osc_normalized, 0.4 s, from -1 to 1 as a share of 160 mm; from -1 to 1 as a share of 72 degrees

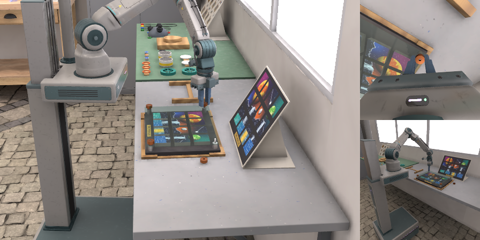R 524 -92 60, 0 0 -100, 74 67 0, 23. Base. Camera 507 -1942 822, -4 91 -41, 100 4 0

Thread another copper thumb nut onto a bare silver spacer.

[0.000, 0.000, 0.000, 0.000, -0.001, 0.046, 0.32, 0.000, 0.000, 0.000]
